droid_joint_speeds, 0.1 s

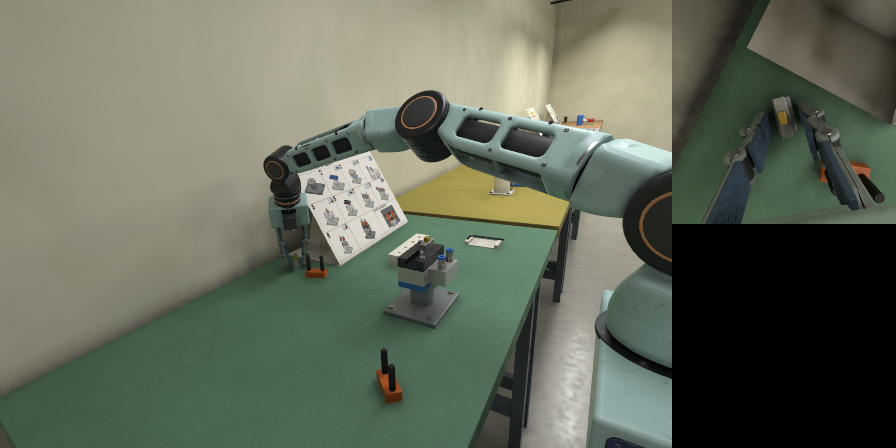R joints 22 72 40 43 -56 64 58, 770 -166 31, 22 -23 -95, -73 -68 0, 36. Torso joints 357. Base. Camera 115 488 400, 58 -76 -30, -80 -59 -8

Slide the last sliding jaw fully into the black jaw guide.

[-0.01, 0.00, -0.01, 0.00, 0.00, 0.00, 0.04, 1.00, 0.000, 0.000, 0.000, 0.00]
